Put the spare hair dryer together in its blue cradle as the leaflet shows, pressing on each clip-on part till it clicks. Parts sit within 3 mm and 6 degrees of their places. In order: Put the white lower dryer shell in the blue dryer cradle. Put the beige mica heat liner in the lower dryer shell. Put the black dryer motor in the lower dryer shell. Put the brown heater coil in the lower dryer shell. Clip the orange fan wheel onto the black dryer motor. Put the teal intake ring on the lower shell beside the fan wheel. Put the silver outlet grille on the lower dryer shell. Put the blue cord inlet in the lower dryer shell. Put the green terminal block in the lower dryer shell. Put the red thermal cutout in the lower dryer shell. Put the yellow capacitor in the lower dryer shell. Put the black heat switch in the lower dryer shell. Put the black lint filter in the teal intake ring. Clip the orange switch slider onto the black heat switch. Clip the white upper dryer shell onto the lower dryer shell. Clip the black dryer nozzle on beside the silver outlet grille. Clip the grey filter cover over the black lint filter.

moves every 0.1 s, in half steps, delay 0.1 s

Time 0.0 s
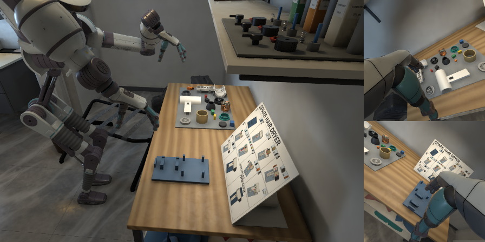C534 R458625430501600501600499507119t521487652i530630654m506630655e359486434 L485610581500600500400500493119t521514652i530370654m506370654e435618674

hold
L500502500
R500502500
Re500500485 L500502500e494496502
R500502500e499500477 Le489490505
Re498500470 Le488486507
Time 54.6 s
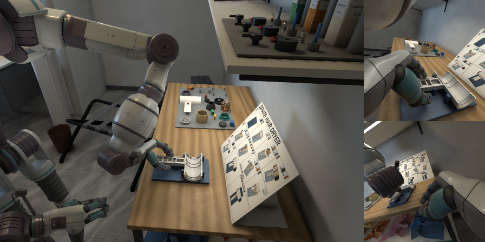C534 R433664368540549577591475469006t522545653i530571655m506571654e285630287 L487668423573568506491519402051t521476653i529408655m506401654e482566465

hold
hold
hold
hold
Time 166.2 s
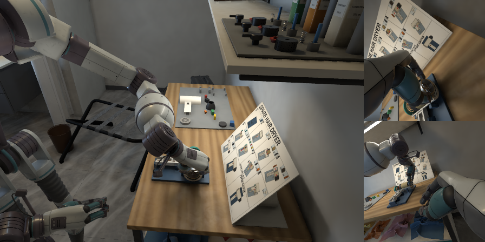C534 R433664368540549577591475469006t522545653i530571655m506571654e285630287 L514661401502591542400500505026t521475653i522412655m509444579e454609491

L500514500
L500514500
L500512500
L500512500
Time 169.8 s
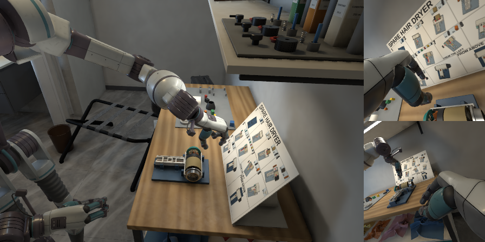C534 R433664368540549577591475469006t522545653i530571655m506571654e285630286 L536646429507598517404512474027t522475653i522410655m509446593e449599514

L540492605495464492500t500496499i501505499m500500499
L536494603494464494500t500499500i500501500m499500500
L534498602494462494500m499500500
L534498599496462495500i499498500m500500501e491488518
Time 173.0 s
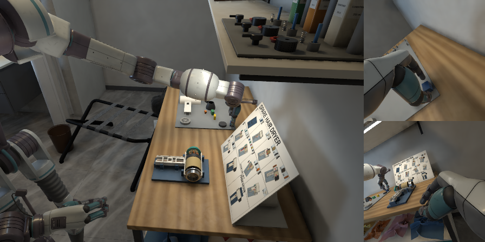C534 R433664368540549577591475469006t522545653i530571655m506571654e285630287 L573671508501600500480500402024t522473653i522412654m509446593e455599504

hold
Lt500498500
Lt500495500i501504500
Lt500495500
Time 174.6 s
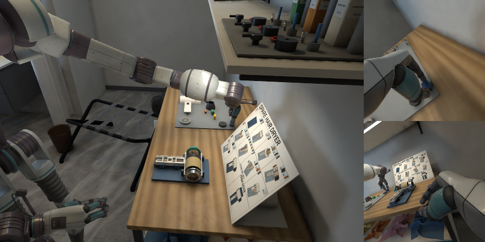C534 R433664368540549577591475469006t522545653i530571655m506571654e285630287 L573672508501600500480500402009t521462653i523420654m509446590e455600504

L500494500t501496499i501504499m500500496
L500486500m500500496
L502476501e502488513
L500470500e502484515
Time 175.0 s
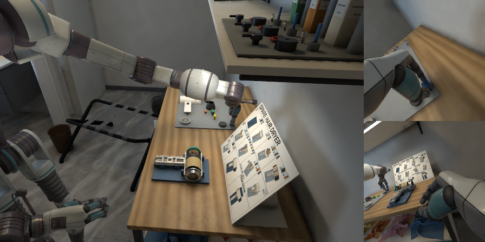C534 R433664368540549577591475469006t522545653i530571655m506571654e285630287 L573670508501600500480500402009t521462653i523420655m509446585e455599505

L500466500
L500468500
L500482500
hold
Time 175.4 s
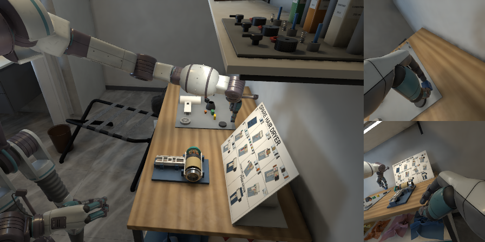C534 R433664368540549577591475469006t522545653i530571655m506571654e285630287 L573663508501600500480500402009t522462653i524420655m509446584e455596508

hold
hold
L495484497500504500500
L487470490497512501500
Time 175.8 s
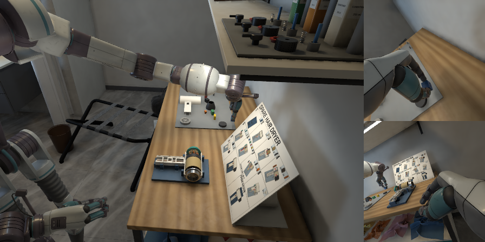C534 R433664368540549577591475469006t522545653i530571655m506571654e285630287 L573663508501600500480500402009t522462653i524420655m509446584e455596508

L480466483497522501500
L471472478498530503500
L465478472498536503500
L466482471496538502500
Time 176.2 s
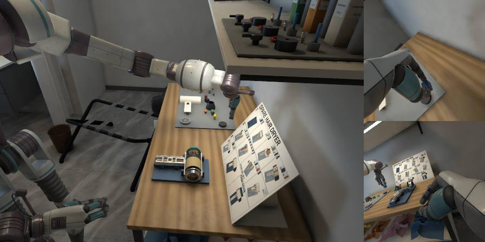C534 R433664368540549577592475469006t522545653i530571655m506571654e285630286 L568656504500600499463499407009t522462653i524420655m509446584e448594519

L465486470495538504500
L465488470495538504500
L465490470496540502500
L464492471496540502500e467470550
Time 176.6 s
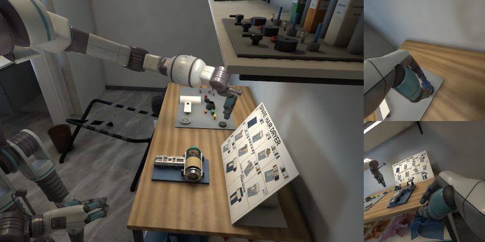C534 R433664368540549577591475469006t522545653i530571655m506571654e285630286 L562654498498600498442497419009t522462653i524420654m509446584e442592527

L464492471495540504500
L464494471495538504500
L464496471496538502500
L465496470496540502500
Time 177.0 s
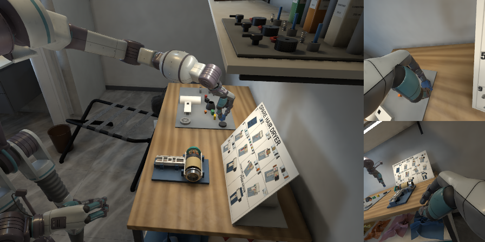C534 R433664368540549577592475469006t522545653i530571655m506571654e285630286 L554652492495600498421495439009t522462653i524420654m509446584e436587537

L463496468496540502500
L460496469496538502500
L460496469496538502500
L460496469496540502500
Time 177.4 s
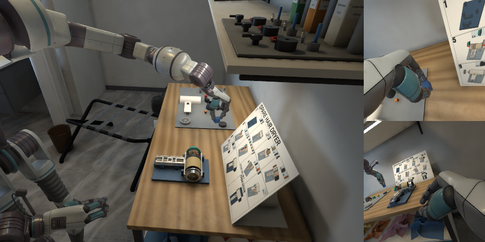C534 R433664368540549577591475469006t522545653i530571655m506571654e285630286 L544651485493600499406493466009t522462653i524420654m509446584e429579545

L458498468496540502500
L455496466496538502500
L453498465497538501500
L453498465497540501500
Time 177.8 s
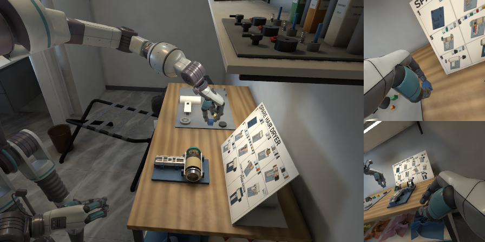C534 R433664368540549577591475469006t522545653i530571655m506571654e285630287 L536651478492600500401492491009t522462653i524420654m509446584e426573549

L452500464497540501500
L450498463497538501500
L448498462497538501500
L448498462497540498500
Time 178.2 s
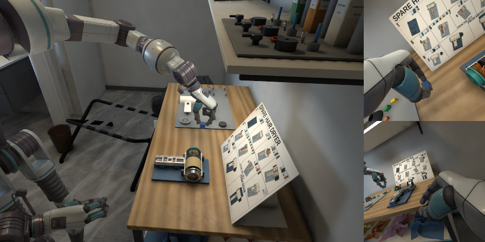C534 R433664368540549577591475469006t522545653i530571655m506571654e285630287 L526650471492600502402492519009t522462653i524420654m509446584e423566553

L448498462497540498500
L447500459498538499500
L449498458498538499500
L450498456496540500500
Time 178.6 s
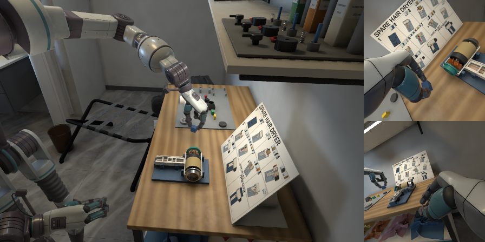C534 R433664368540549577591475469006t522545653i530571655m506571654e285630287 L515650463494600503412494546009t522462653i524420654m509446584e421561556

L451498457496540500500
L451498457497538501500
L451498457498538499500
L452498455498540499500
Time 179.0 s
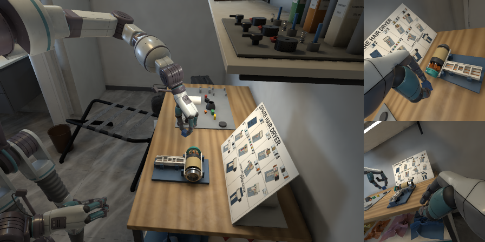C534 R433664368540549577591475469006t522545653i530571655m506571654e285630287 L504649453496600503428495569009t522462653i524420654m509446584e421559556

L455498454497540501500
L456498453496538500500
L456498453496538500500
L454500452497540501500
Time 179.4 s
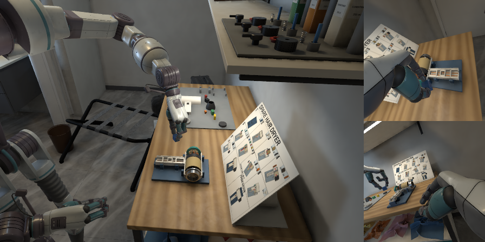C534 R433664368540549577591475469006t522545653i530571655m506571654e285630287 L494649444499600502451497587009t522462653i524420654m509446584e421561555

L454502452497540501500e514530485
L454504452497538501500e516532481
L458508454497536501500
L459514455497536501500
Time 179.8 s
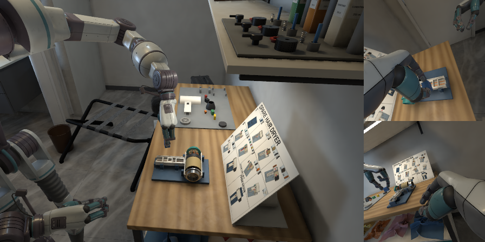C534 R433664368540549577591475469006t522545653i530571655m506571654e285630287 L484649434500600501478499597009t522462653i524420654m509446584e424567553

L468528464499528502500
L478536475500518500500
L489540487500510500500
L498534496
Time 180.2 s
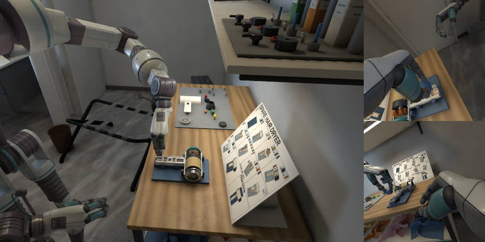C534 R433664368540549577591475469006t522545653i530571655m506571654e285630287 L477654426500600500498500600009t522462653i524420654m509446584e426576548

L500520500
hold
hold
hold
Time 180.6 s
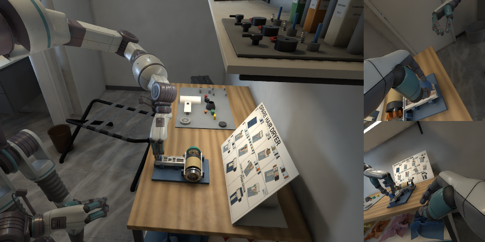C534 R433664368540549577591475469006t522545653i530571655m506571654e285630287 L477659425500600500500500600009t522462653i524420654m509446584e426579547

L501504505500502500500
L502506508500504500500
L501506510499504502500
L502506508499504502500
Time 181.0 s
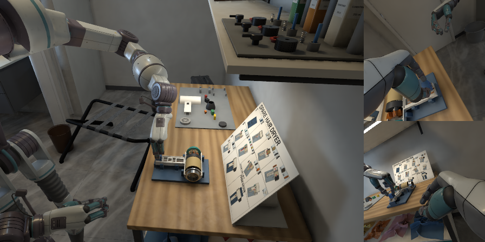C534 R433664368540549577591475469006t522545653i530571655m506571654e285630287 L477660426500600500501500600009t522462653i524420654m509446584e426579547

L501510505
L501514503
L500518500
L500518500
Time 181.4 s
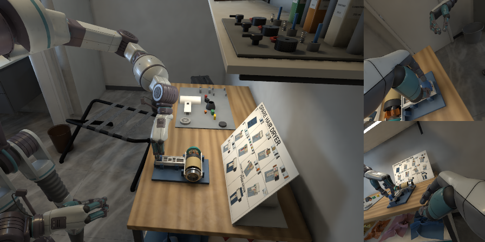C534 R433664368540549577591475469006t522545653i530571655m506571654e285630287 L477662427499600499503501600009t522462653i524420654m509446584e426580547

L500512500
hold
hold
hold
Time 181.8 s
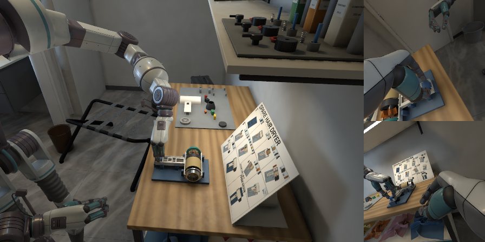C534 R433664368540549577591475469006t522545653i530571655m506571654e285630287 L477664427499600499503501600009t522462653i524420654m509446584e425581547

Lt501498500i500502500
Lt500499500i500501500
Lt500501500i500499500
hold
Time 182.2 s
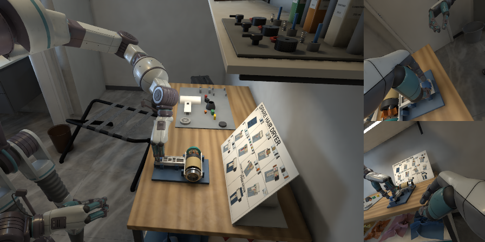C534 R433664368540549577591475469006t522545653i530571655m506571654e285630287 L477664427499600499503501600010t522463653i523419655m509446584e425581547

Lt500501500i500499500
Lt500502500i500499500
Lt500505500i499495500m500500501
Lt500508500i499493500m500500503
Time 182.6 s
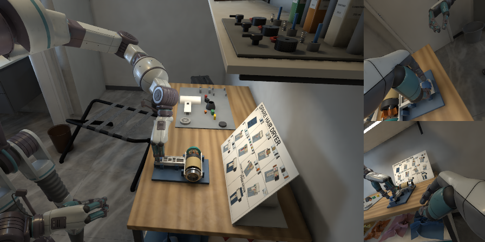C534 R433664368540549577591475469006t522545653i530571655m506571654e285630287 L477664427499600499503501600012t522464653i524418655m509446584e426581547

Lt500507500i499495500m500499504
Lm500500507
hold
hold
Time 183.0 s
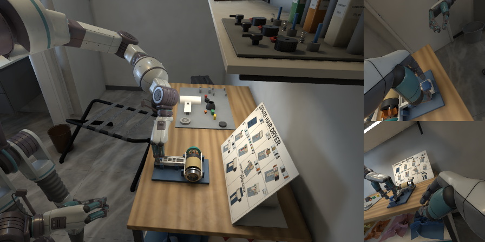C534 R433664368540549577591475469006t522545653i530571655m506571654e285630287 L477664427499600499503501600023t521472653i523412655m509445588e426581547

Lm500500502
hold
hold
hold
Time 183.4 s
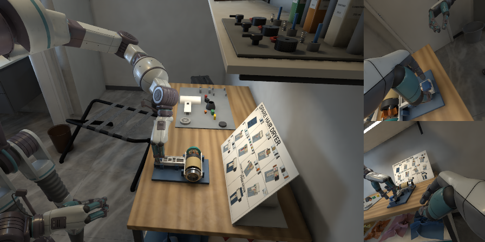C534 R433664368540549577591475469006t522545653i530571655m506571654e285630287 L477664427499600499503501600023t521472653i523412655m509446593e426581547

L500494500
L500482500
L506468506501500498500
L515458518
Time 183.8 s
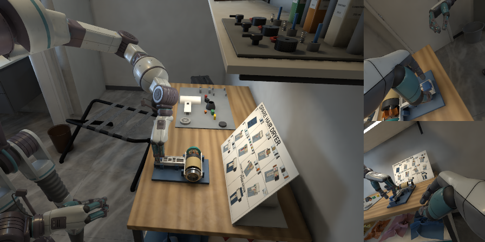C534 R433664368540549577591475469006t522545653i530571655m506571654e285630287 L477662427499600499503501600023t521472653i523412655m509446593e426580547

L532460540501500498500t500501500i500499500
L553470564500498496500
L567482580501496494500
L571488584501496494500
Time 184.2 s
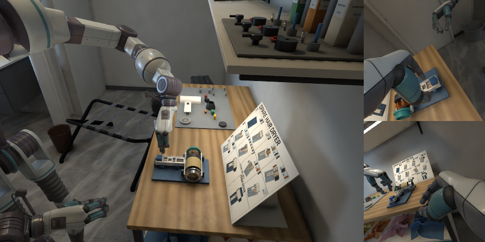C534 R433664368540549577591475469006t522545653i530571655m506571654e285630287 L486654437502600500502500600024t521473653i523411655m509446593e424570552

L570492586501496494500
L569494588501496494500
L569496588501496494500
L569498588503496495500
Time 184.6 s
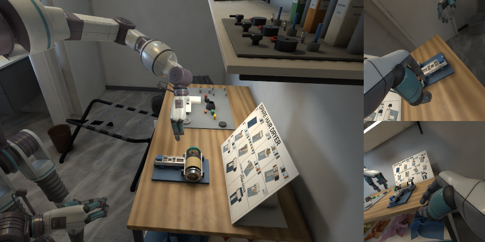C534 R433664368540549577591475469006t522545653i530571655m506571654e285630287 L499653454506600501499499600024t521473653i523411655m509446593e423564554

L569498588503496495500
L566500588502496492500e500482504
L565498590502496492500
L562496591503494495500
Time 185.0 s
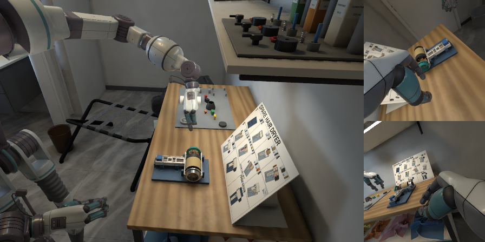C534 R433664368540549577591475469006t522545653i530571655m506571654e285630287 L513653472510599502497498600024t521473653i523411655m509446593e422561555

L559496592502494497500
L558494593502494497500
L557494595503494495500
L555492596503494495500
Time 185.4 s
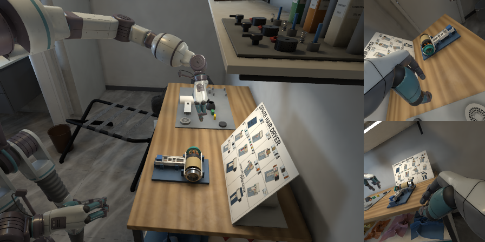C534 R433664368540549577591475469006t522545653i530571655m506571654e285630287 L527652492513599503493498600024t521473653i523411655m509446593e423562555

L552492596502494497500
L552488596502494497500
L554486597500494496500e516516484
L552488596500494496500e524518479
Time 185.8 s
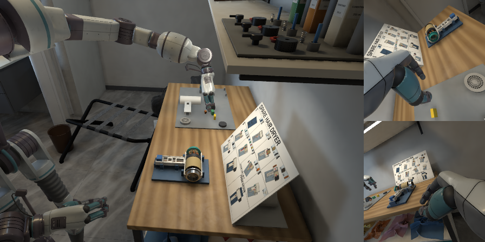C534 R433664368540549577591475469006t522545653i530571655m506571654e285630287 L538650513516599504489498599024t521473653i523411655m509446593e425566552

L549490593500494496500
L545496581499496495500
L535504563500498496500
L524516542502498497500
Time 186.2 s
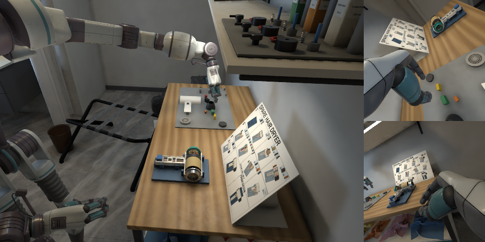C534 R433664368540549577591475469006t522545653i530571655m506571654e285630287 L549648534519598502485501599024t521473653i523411655m509446593e433572545

L514518523502498497500
L507510509
L502502501
hold
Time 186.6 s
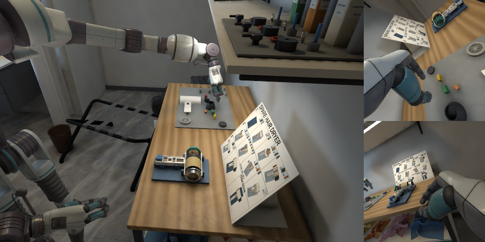C534 R433664368540549577591475469006t522545653i530571655m506571654e285630287 L552650538521598502484501599024t521473653i523411655m509446593e435574543

hold
L496516500
L489534498
L483556497502500501500
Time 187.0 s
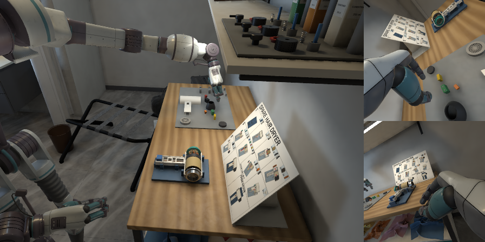C534 R433664368540549577591475469006t522545653i530571655m506571654e285630287 L552651538521598503484500599024t521473653i523411655m509446593e435575543

L480564498
L485564498
L491554499
L497542498e507514488
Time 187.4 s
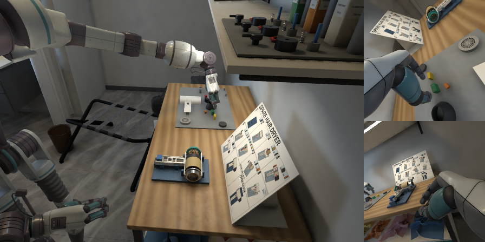C534 R433664368540549577592475469006t522545653i530571655m506571654e285630287 L548664538520598504484500599024t521473653i523411655m509446593e433580542

L500532500
L500524500
L498520499
L500510500
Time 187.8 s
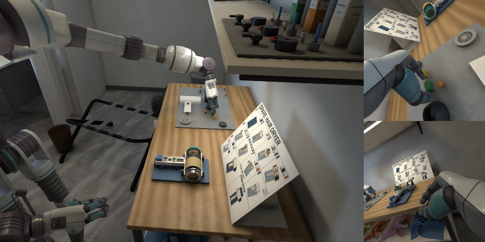C534 R433664368540549577591475469006t522545653i530571655m506571654e285630287 L548671537520598503484500599024t521473653i523411655m509446593e435583539

hold
hold
Lt500497500i500502500
Lt500494500i500505500
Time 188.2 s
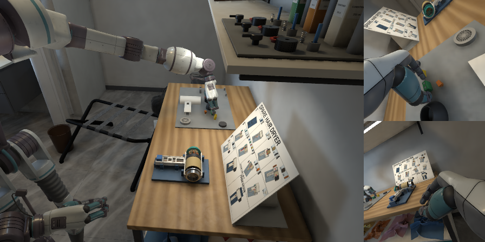C534 R433664368540549577591475469006t522545653i530571655m506571654e285630287 L548672537520598504484500599024t521473653i523411655m509446593e435583539

hold
Lt500495500i500505500
Lt500496500i501505500
Lt500496500i501505500
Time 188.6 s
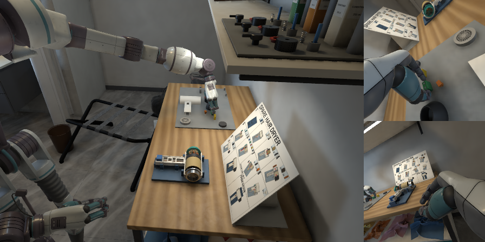C534 R433664368540549577591475469006t522545653i530571655m506571654e285630287 L548672537520598504484500599016t521467653i523416655m509446593e435583539

Lt500496500i501505500
Lt500499500i500501500
Lt500496499i500504499m500500498
Lm500501496
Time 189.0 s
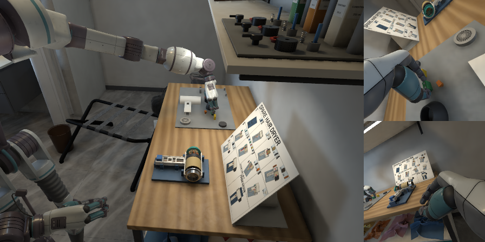C534 R433664368540549577591475469006t522545653i530571655m506571654e285630287 L548672537520598504484500599012t521465654i523419655m509446593e435583539

Lt500494499i500506499
Li501506499m500500496
Lm500500496
L500494500m500500496
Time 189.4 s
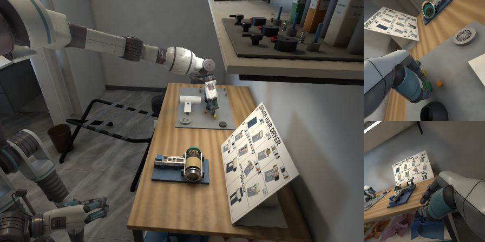C534 R433664368540549577591475469006t522545653i530571655m506571654e285630287 L548672537520598504484500599011t521464654i523420655m509446589e435583539

L500486500
L500474500m500499497
L499470502
L500466500
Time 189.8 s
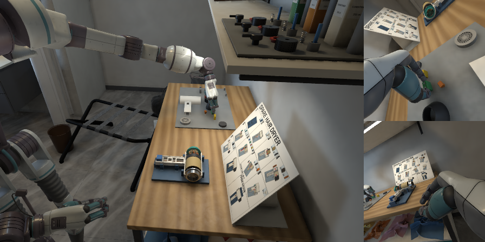C534 R433664368540549577591475469006t522545653i530571655m506571654e285630287 L548669537520598504484499599011t521464654i523420655m509446584e433581541

L500470500
L502480501
hold
hold
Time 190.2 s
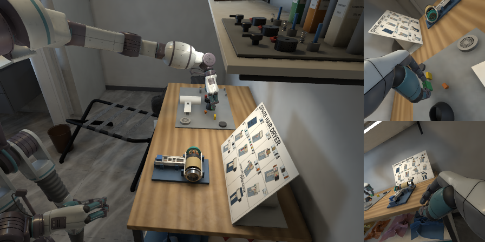C534 R433664368540549577591475469006t522545653i530571655m506571654e285630287 L548663538520598504484499599011t521464654i523420655m509445583e432579543

hold
L495486490
L488472477499502502500
L474466454501504503500
